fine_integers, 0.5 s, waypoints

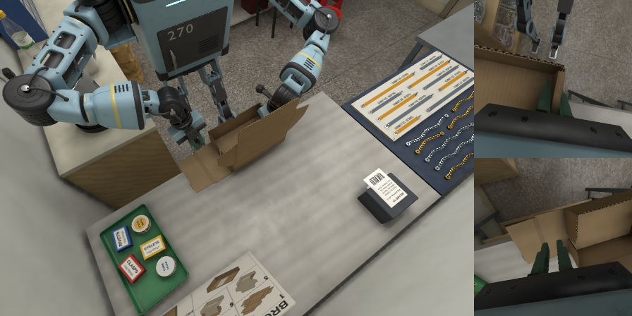R 408 -172 94, 19 17 -97, -7 98 16, 16. L 387 125 23, -41 -2 -91, -5 100 0, 9. Base. Camera 863 -266 816, -41 22 -88, 51 86 -3
40768,-17230,9394,-863,29322,2513,1593,38699,12528,2287,617,-27127,132,891,0,0,0

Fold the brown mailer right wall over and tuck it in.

38832,-28189,4674,-1307,28249,5593,993,38460,12535,1888,593,-26732,111,0,0,12,4
